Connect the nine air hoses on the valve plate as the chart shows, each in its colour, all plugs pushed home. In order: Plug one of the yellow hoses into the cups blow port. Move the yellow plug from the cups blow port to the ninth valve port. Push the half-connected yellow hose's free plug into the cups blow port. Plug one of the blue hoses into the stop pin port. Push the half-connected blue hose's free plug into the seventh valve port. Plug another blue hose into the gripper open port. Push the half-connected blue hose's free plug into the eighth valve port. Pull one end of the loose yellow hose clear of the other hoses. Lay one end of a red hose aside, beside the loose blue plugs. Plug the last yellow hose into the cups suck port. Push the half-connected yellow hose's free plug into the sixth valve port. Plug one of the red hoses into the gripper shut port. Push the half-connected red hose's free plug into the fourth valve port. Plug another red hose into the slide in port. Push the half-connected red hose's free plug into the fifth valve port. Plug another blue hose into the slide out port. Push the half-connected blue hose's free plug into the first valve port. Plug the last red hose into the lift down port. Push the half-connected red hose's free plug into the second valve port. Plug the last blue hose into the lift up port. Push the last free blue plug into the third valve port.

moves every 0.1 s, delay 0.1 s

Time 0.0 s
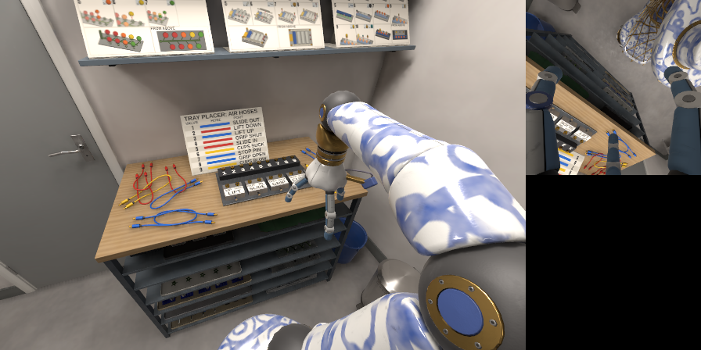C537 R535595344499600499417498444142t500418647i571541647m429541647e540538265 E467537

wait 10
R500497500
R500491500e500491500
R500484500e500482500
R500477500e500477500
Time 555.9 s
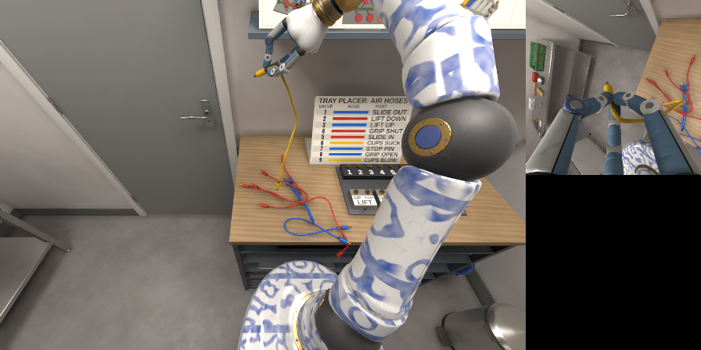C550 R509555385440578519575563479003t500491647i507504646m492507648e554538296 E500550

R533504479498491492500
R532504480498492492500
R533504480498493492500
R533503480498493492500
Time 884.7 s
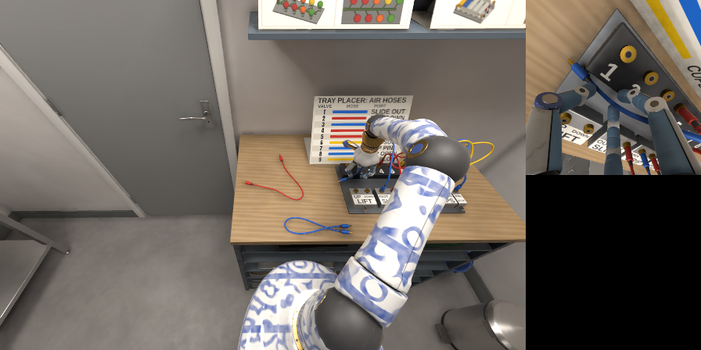C550 R601667397512599504596487524026t500465647i512507648m489507647e581571321 E500550

Ri495497499m504497499
hold
hold
R489499499499501505500
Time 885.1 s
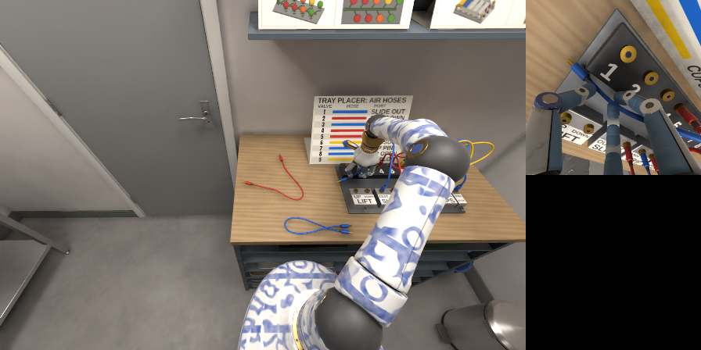C550 R601667397512599504596487524019t500465647i507504647m492504647e581571321 E500550

R479499498498502509500
R475501497497503510500m501500500e505505500
R475503496497504510500e506506499
R475504496498504510500
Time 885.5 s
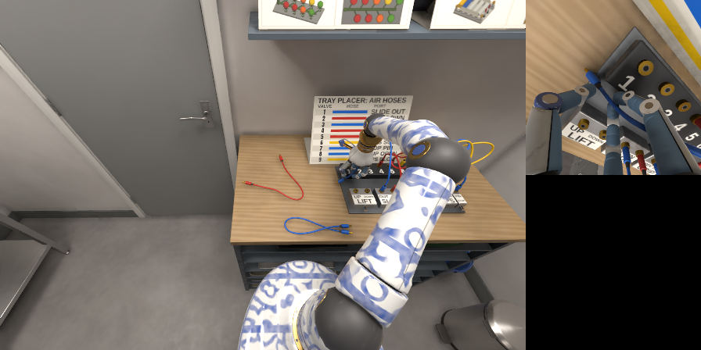C550 R591667396499600500598501520019t500465647i507504647m492504647e583573320 E500550

R478504497499504509500
R486503498
R495501499
hold
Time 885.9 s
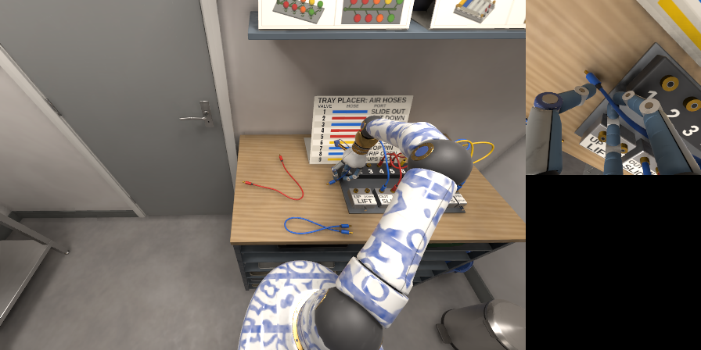C550 R585669395491600500598509517019t500465647i507504647m492504647e583573320 E500550

hold
R497503499499501505500
R494506499498501509500
R493507499498501511500
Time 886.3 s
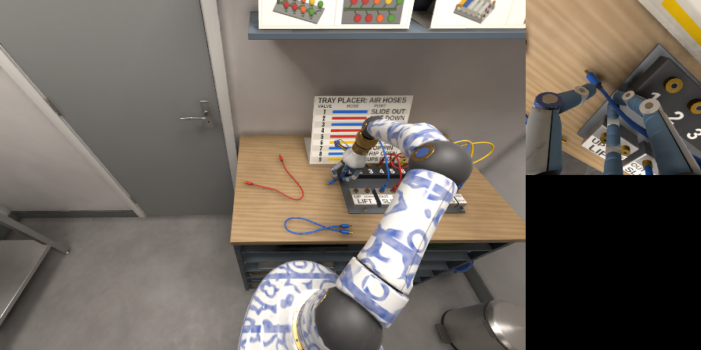C550 R584670395485599498598515515019t500465647i507504647m492504647e585575321 E500550

R493507499499501512500
R492507499499501512500
R493507499498501511500
R495505500
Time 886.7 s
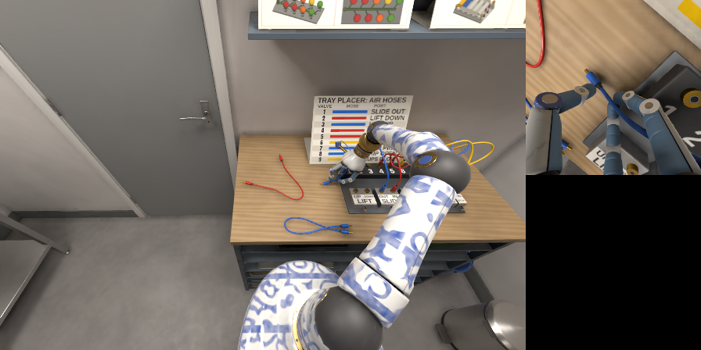C550 R580673394469595496594531514019t500465647i507504647m492504647e589582321 E500550

hold
hold
hold
hold
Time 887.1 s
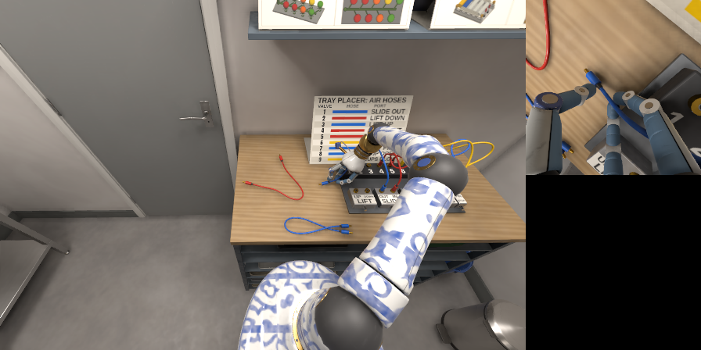C550 R580673394468594496594533513019t500465647i507504647m492504647e590583321 E500550

Ri504502500m496502500
hold
R500499500500500501500
Ri504502500m496502500
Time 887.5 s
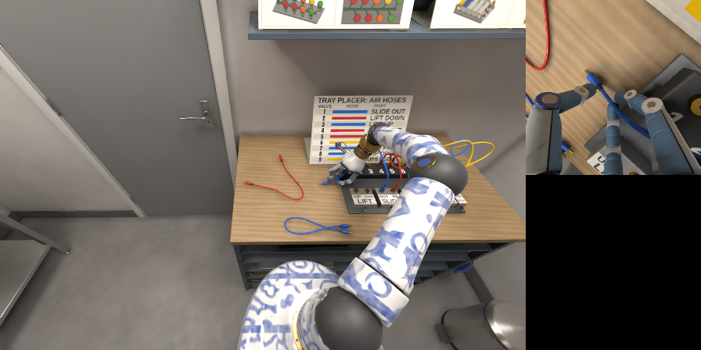C550 R580673394467594496593533513024t500465647i510506647m489506647e590583321 E500550

Ri503502500m496502500
Ri504502500
Ri503502500
Rm499501500
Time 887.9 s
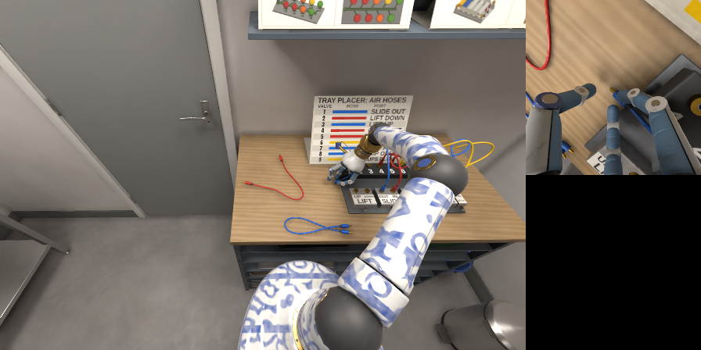C550 R580673394467594496593534513029t500465647i514508647m486508647e590583321 E500550

hold
hold
hold
hold
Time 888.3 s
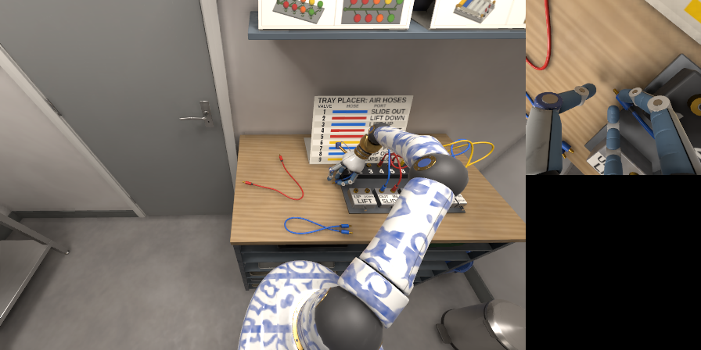C550 R580673394467594496593534513031t500465647i515508647m485508647e590583321 E500550

R501494499501499494500
R502488499503498488500
R503485500503498485500
R505485501502498485500
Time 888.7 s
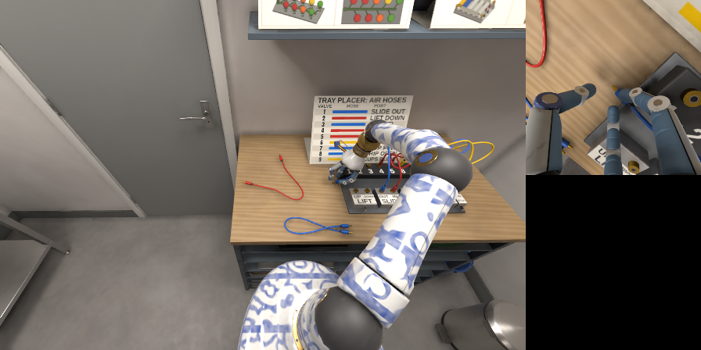C550 R581669394480598498597520516031t500465647i515509647m485509647e586575320 E500550

R512485503502497485500
R519486503503497485500e490485497
R524488503503498486500
R524490502502498487500
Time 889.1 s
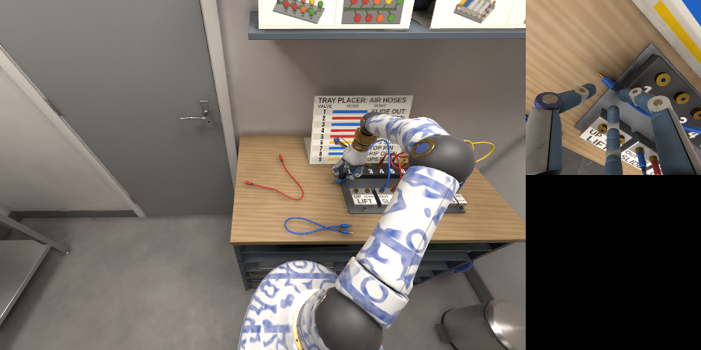C550 R588663395501600502598499520031t500465647i515509647m485509647e581569319 E500550

R515494501501498491500
R505498501
R501500500
hold
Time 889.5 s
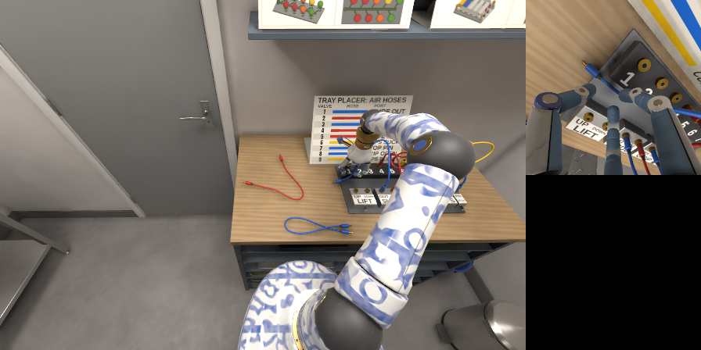C550 R592662396508600503597491521031t500465647i515509647m485509647e579567319 E500550

R500500500500499500500
R502501501500494501500
R504502502499489501500
R505503502499486501500
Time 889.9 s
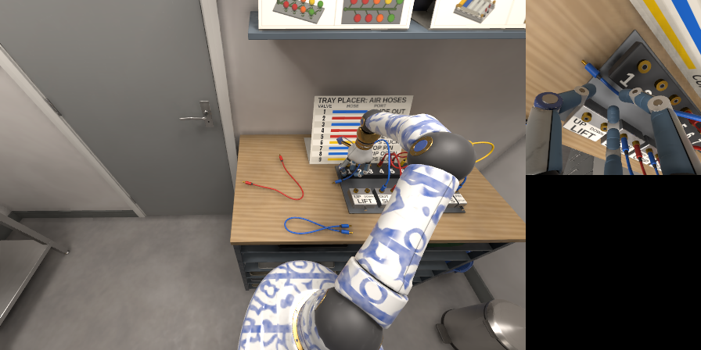C550 R593662396507600503595492529031t500465647i515509647m485509647e580568319 E500550

R504503502499485501500
R505503502500485502500
R505504503500486502500
R507508505500488501500
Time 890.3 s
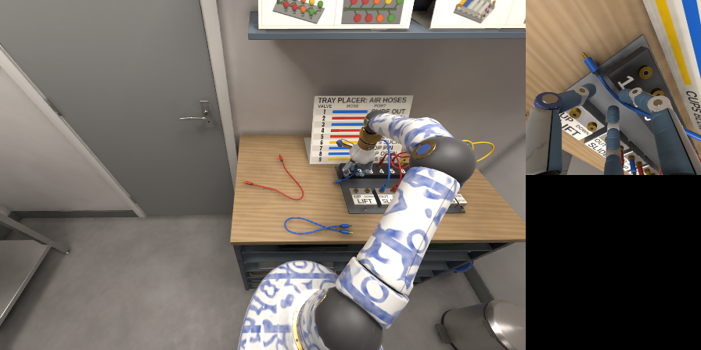C550 R595664397504600503587494549031t500465647i515509647m485509647e583571319 E500550

R507511507500491500500
R505508505
R502503501500499500500
hold
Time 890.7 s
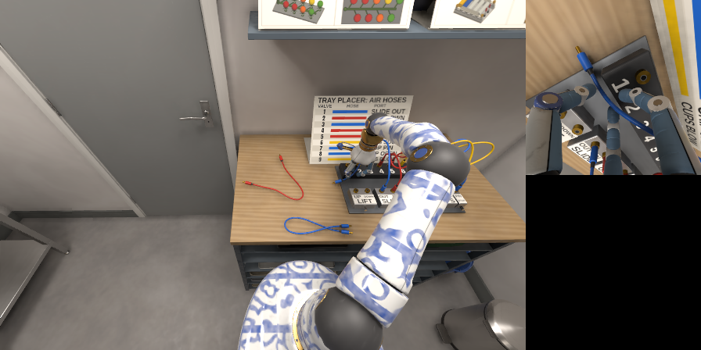C550 R597667399504600503583495556031t500465647i515509647m485509647e584575321 E500550

R500499500
Ri496498500m504498500
hold
hold
Ri496498500m504498500
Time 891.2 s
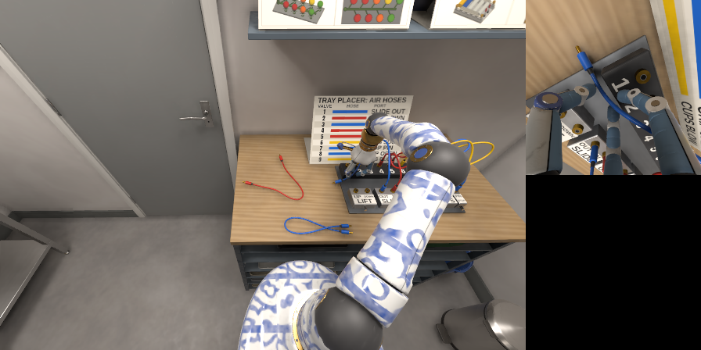C550 R597667399504600503583495556026t500465647i512507647m488507647e584575321 E500550

Ri496498500m504498500
Rm504498500
Ri497498500m503498500
hold
